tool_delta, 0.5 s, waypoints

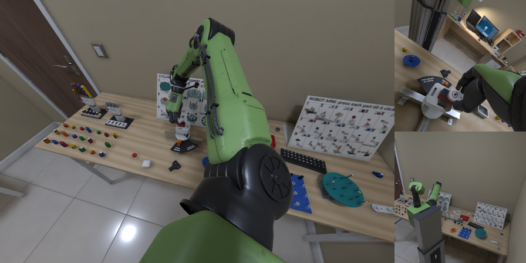R -107 491 498, -5 100 2, -34 0 -94, 25, tips 15 24 124, 24 64 125, 6 65 125, -10 43 56. Base. Head -58 50. Camera 673, 0 77 64, 100 0 0

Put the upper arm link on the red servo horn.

R500500498500500500476t500509499i499496499m500496499r500499501 B500500500
